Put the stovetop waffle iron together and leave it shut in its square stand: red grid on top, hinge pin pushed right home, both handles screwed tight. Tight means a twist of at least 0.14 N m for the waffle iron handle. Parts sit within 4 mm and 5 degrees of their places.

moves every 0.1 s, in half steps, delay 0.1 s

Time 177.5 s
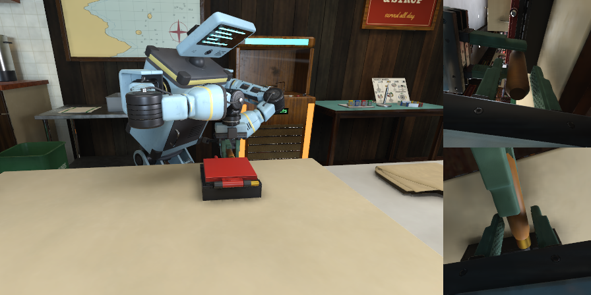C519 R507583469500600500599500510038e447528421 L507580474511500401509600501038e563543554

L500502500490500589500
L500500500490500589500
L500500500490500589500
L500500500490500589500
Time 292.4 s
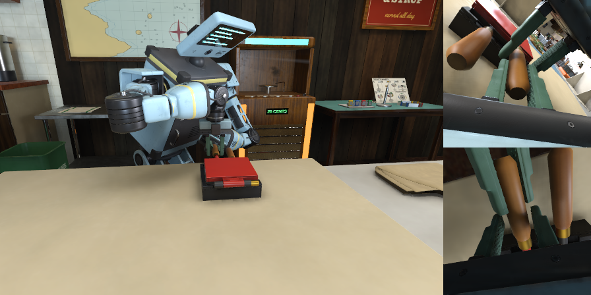C519 R493579468499600500600501510038e435530418 L493577472511499401416446491024e537597582

L499500499503500470500
L499500499501500477500
L500500500501500489500
hold
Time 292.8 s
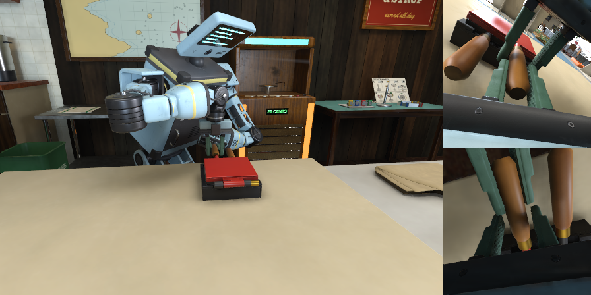C519 R493579468499600500600501510038e435530418 L493577472511499401407466490024e541594580

hold
L500498500500500494500
L500498500503500470500
L500500500506500444500
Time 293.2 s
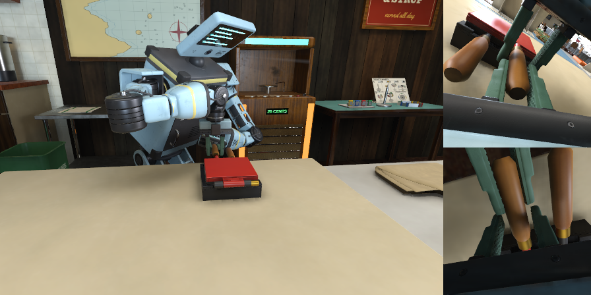C519 R493579468499600500600501510038e434530418 L493577472511499401405471490024e541594579

L500500500507500430500
L500500500507500427500
L500500500507500427500
L500500500507500430500
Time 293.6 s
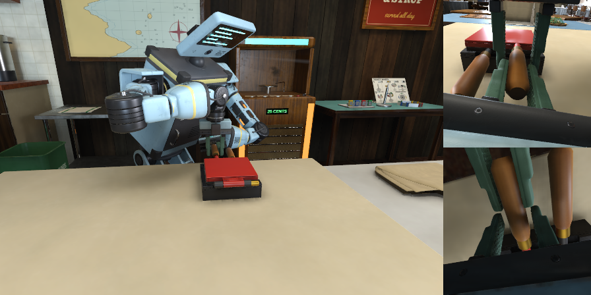C519 R493579468499600500600501510038e435530418 L493577472510499401403524490024e548586574

L499498499507500430500
L499498499509500428500
L501500499509500428500
L501500499507500430500
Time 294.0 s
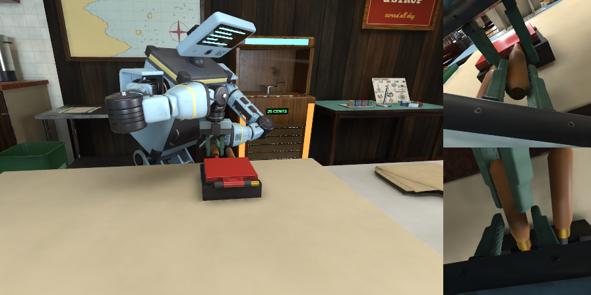C519 R493579468499600500600501510038e435530418 L493577472510500401430571493024e553577567

L500500500506500428500
L500498500507500430500
L500500500506500444500
L500500500504500459500
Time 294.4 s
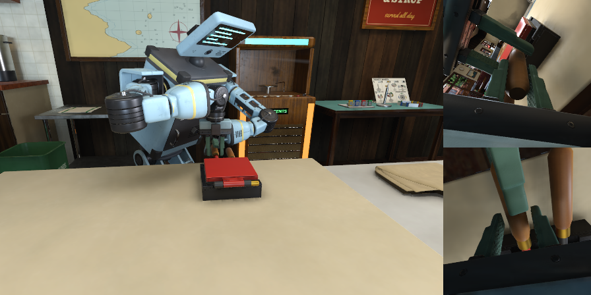C519 R493579468499600500600501510038e435530418 L493577472510500401477597497024e557567560

L500500500504500465500
L500500500503500470500
L500500500503500473500
L500500500502500475500
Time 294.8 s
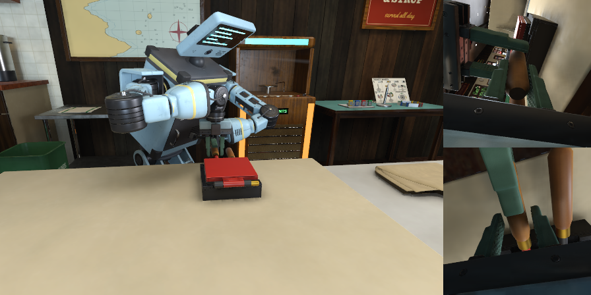C519 R493579468499600500600501510038e435530418 L493577472510500401502600500024e557561556

L500500500503500476500
L500500500503500482500
hold
hold
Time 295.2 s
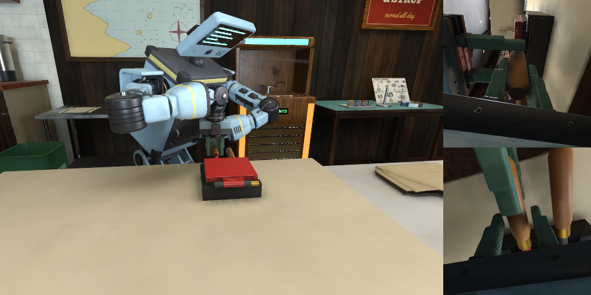C519 R493579468499600500600501510038e435530418 L493577472510500401518598502024e557552550

L500500500500500500514
hold
hold
hold
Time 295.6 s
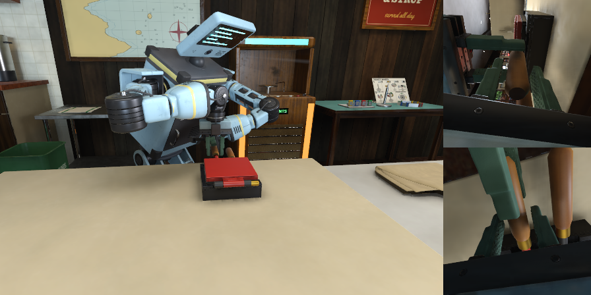C519 R493579468499600500600501510038e435530418 L493577472510500401518598502038e557551549

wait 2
L500500500499500508500
L500500500496500538500
L500500500492500569500
L500500500492500582500
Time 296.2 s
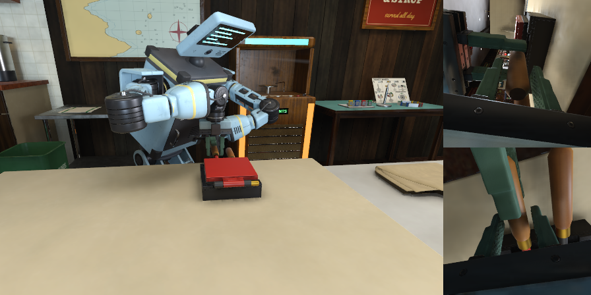C519 R493579468499600500600501510038e434530418 L493577472510500401505600501038e557554551

L500500500491502583500
L499500501491500583500
L500500500492500582500
L500498500491500580500
